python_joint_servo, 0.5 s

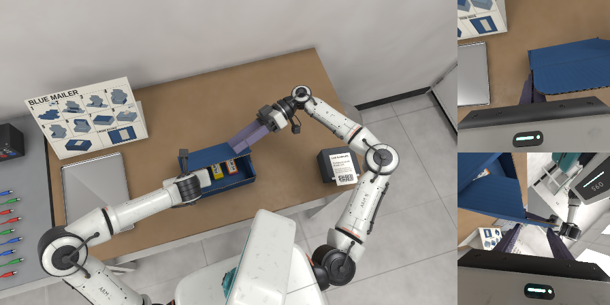R joints 106 50 -112 78 1 79 -42, 467 -111 228, -26 94 -21, -62 0 78, 72. L joints 136 22 -115 117 -78 67 87, 441 64 149, 42 1 -91, -3 -100 -2, 2. Torso joints 305. Base. Camera 97 40 1181, 35 -12 -93, -31 -95 1
right.servo_j([1.842, 0.868, -1.956, 1.367, 0.016, 1.371, -0.736])
right.gripper.move(0.072)
left.servo_j([2.379, 0.377, -2.007, 2.037, -1.369, 1.171, 1.510])
left.gripper.move(0.002)
torso.move(0.305)
base.move(0.000, 0.000, 0.000)

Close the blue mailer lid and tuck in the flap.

right.servo_j([1.829, 0.805, -1.950, 1.425, 0.052, 1.265, -0.682])
left.servo_j([2.380, 0.378, -2.007, 2.039, -1.371, 1.169, 1.514])
left.gripper.move(0.000)
